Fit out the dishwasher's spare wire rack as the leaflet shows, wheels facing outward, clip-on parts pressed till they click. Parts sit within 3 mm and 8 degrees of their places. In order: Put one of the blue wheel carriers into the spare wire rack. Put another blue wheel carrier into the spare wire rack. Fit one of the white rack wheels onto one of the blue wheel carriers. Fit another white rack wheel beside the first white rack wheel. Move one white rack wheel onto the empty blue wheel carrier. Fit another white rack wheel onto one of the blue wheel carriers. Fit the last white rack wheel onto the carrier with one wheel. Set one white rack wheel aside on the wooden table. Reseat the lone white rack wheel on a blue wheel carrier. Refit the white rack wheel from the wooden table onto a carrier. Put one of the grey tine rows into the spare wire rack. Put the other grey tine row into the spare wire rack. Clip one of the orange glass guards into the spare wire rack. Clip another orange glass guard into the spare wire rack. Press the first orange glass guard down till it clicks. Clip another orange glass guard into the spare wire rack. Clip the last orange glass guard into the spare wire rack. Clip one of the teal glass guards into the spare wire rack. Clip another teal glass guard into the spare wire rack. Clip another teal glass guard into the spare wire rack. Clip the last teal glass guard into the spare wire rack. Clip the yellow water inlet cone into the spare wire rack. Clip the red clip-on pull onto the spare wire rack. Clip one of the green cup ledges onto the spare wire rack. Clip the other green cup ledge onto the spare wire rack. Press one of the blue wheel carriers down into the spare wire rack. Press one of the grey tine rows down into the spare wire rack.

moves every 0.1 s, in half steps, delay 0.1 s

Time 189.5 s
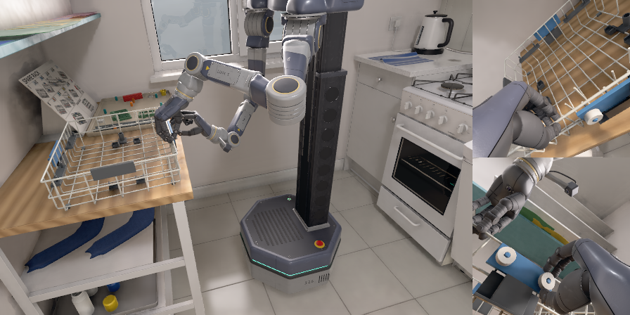C530 R439606493405500470500400500025t514527624i524567625m506567625r490543556l478542551e519608576 L444599458500600500595500530000t516460623i522446626m504446626r488445622l473451609e528559414

hold
Rt500498500i500502500m500502500
R504498502
R507500503 Li498514494r500501500
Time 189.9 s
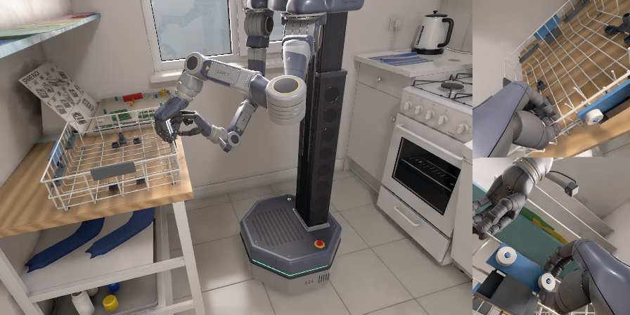C530 R439606493405500470500400500027t514526624i524568625m506568625r490543556l478542551e519608576 L444599458500600500595500530000t516460623i522446626m504446626r488445622l473451609e528559414

R514500507t501499500m500501500r500499502l500499501
R520498510t501502500i499498500m500498500r500497510l501497509
R518498509t502507499m500497499l501497508
R514498507t501502500m500498500
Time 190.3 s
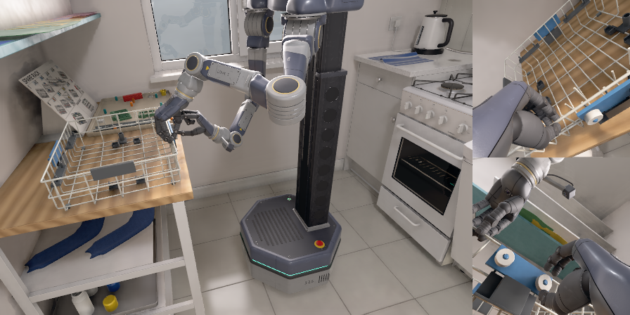C530 R442606494405500470500400500027t514526624i524568625m506568625r490540562l478540556e520608578 L444599458500600500595500530000t516460623i520446626m504446626r487445622l473451609e528559414

R511498505t501507499i500497500m500497499r500500501
R505498503t500498500i500499500m500500501r500500501l500500501
hold
Rt499501500i500497500m500497500
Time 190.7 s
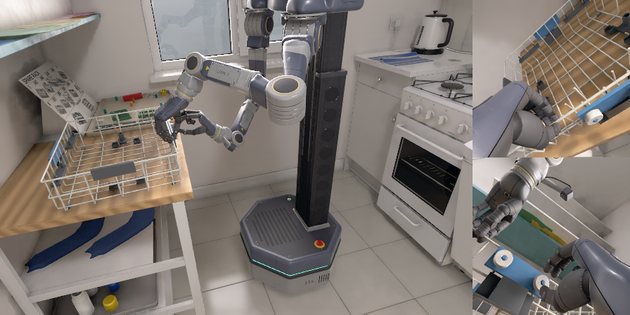C530 R443606494405500470500400500021t515530624i524566625m506566625r490540566l479539559e521608579 L444599458500600500595500530000t516460623i520446626m504446626r487445622l473451609e528559414

Rt500503501i500496501m500494500
Ri500496500
Rt500503500i500494500m500495500
Rt500505500i500494500m500495500
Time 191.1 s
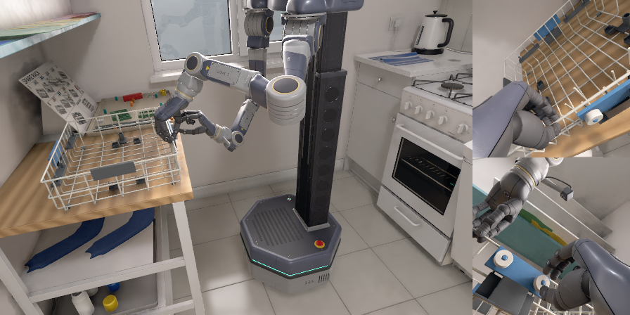C530 R443606494405500470500400500015t515531625i524562626m506561626r490540566l479539560e521608579 L444599458500600500595500530000t516460623i520446626m504446626r487445622l473451609e528559414

Rt500505500i500495500m500495500
Rt500504500
Rt500503499i500497499m500498499r500500499 Lt500490496r500502499
Rt500502500i500499500r500501500
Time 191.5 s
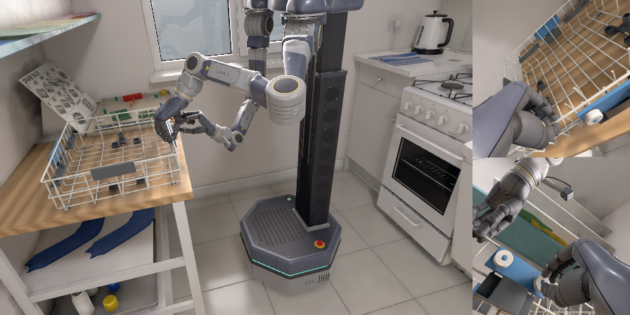C530 R443606494405500470500400500004t515536624i524556626m506556626r490540566l479539560e521608579 L444599458500600500595500530000t516460623i520446626m504446626r487445622l473451609e528559414

hold
Rm500501500
hold
hold
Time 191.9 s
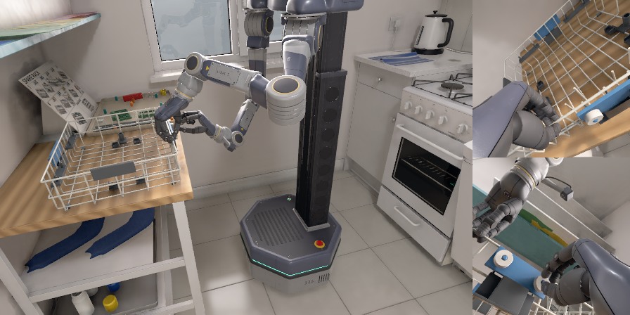C530 R443606494405500470500400500002t515538625i524555626m506556625r490541566l479539560e521608579 L444599458500600500595500530000t516461623i520446626m504446626r487445622l473451609e528559414

R500498500
R496500498
R496500498
R496498500
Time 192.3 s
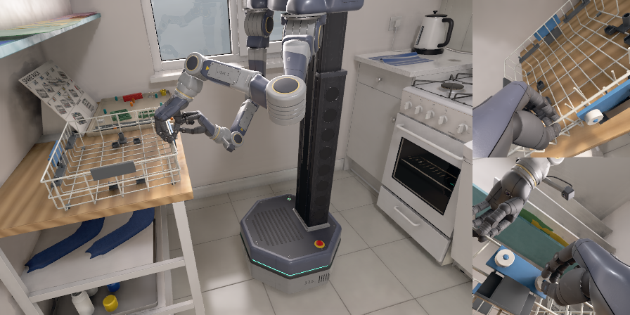C530 R442606494405500470500400500002t515538625i524555626m506556625r490541566l479539560e520608578 L444599458500600500595500530000t516461623i520446626m504446626r487445622l473451609e528559414

R494498499
R494500499
R494498499
R491498500 Lt499490497m501511494r500501500
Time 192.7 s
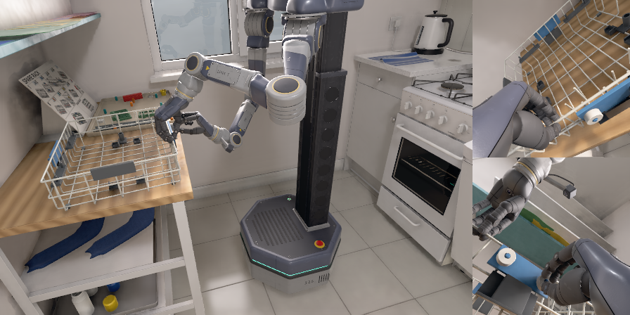C530 R441606493405500470500400500003t515538625i524555626m506556625r490541566l479539560e519608577 L444599458500600500595500530000t516460623i520446626m504446626r487445622l473451609e528559414

Ri500501500
hold
hold
R488498501 L508498502t500483493i499518492m499513493r501503499
R487498500i501502500 L510498503t501480492i499520491
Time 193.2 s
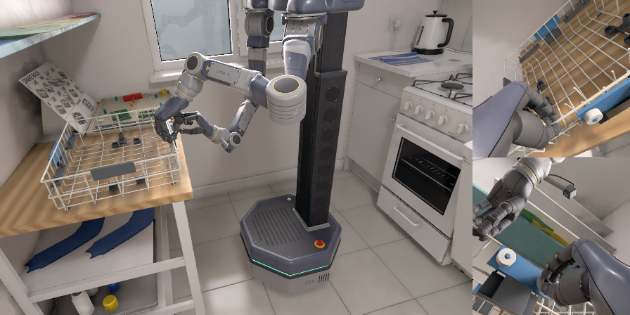C530 R441606493405500469500400500003t515537625i523555625m506556625r490541566l479539560e519608577 L444599458500600500595501530000t515460624i520446626m505446626r487445622l473451609e528559414

R485498499t501501499 Lt501480491m501514492
R483498498i501502501 L510498503t501481492r500504499
R483498498t501502499m500500501 L510498503i498521490
Rt501506499i500501501m500499500r500500499 Lm497515491
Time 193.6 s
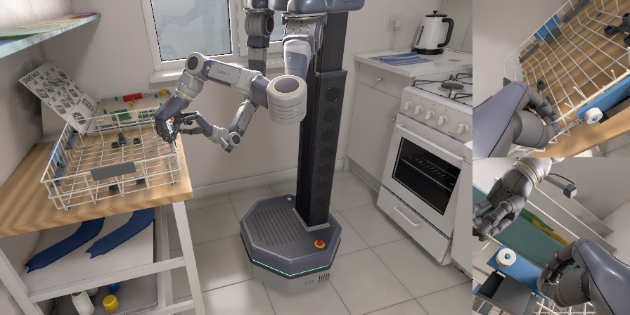C530 R441606493405500469500400500004t515536624i524555624m506556624r490541566l479539560e519608577 L444599458499600500595501530000t516459623i521445626m508445626r487445622l473451609e528559414

Rt502513496i499498499m500496498r500500497l500500498
Rt502520493i499495498m500494497l501500497 Lm496516491r501506498
Rt502516494i499496498m500496497r500500497
R494500499t503514495i499497499m500496498r500500497l501501497
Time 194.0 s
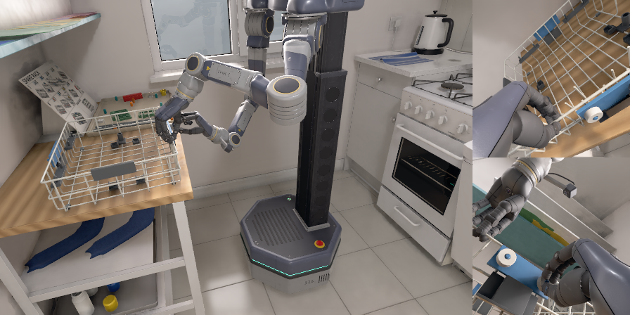C530 R440606493405500469500400500001t513538624i523554624m506555624r490541564l479539558e519608576 L444599458499600500595501530000t517459623i523446626m507446626r487445623l473451609e528559414

R499500502r500500497 Lt500482492m503514492
R507498503t503514495r500500497l500500498
R515498505t503515495i500497499m499494498r500500497l500500498
R518496504l500500498
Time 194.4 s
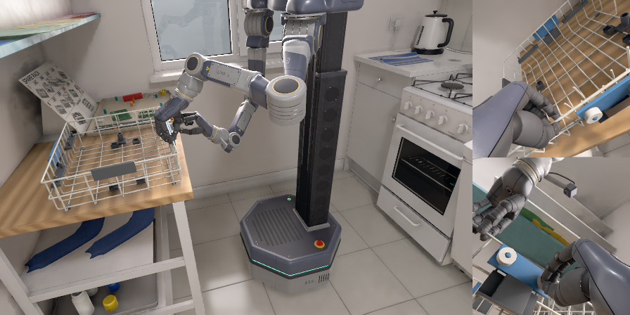C530 R441606493405500470500400500000t514540624i522552623m506556624r490541560l479540555e519608577 L444599458500600500595500530000t516460623i523447626m501447625r487446622l473451609e528559414

R517496506t502508497r500500498
Rt501502499i500501500m500501500r500500501l500500501
R506496505t500495501i500504501m501504501r500499503 Lt500479491i497517492m504510494
Rt500481502i501514501m501515501r500500506l500499505
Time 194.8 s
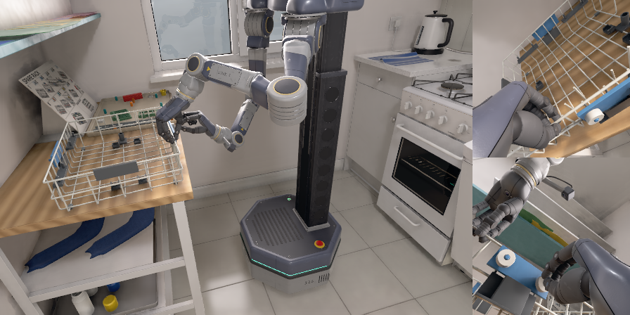C530 R443606494405500470500400500000t515545622i523554624m505553624r490541559l479540553e520608578 L445600458500600500595500530000t516461624i523449625m501449625r487448622l473451609e529559414

Rt500477502i502516501m501518501
Ri500513501m500514501l500500504
Rr500500502l500500502
hold
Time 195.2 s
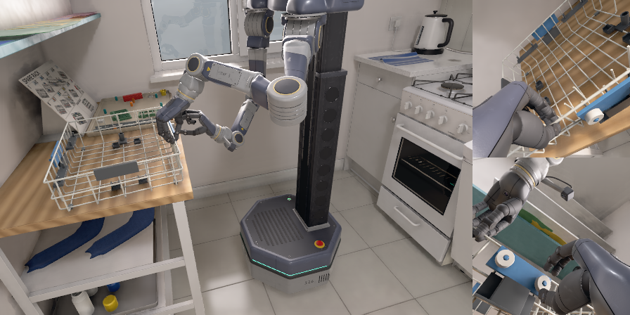C530 R443606494405500470500400500031t515524624i525570625m507571625r490540564l479539558e521608579 L445600458500600500595500530000t515460624i519449625m506449624r487448622l473451609e529559414

Ri500501500
hold
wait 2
R497498501
R491500500
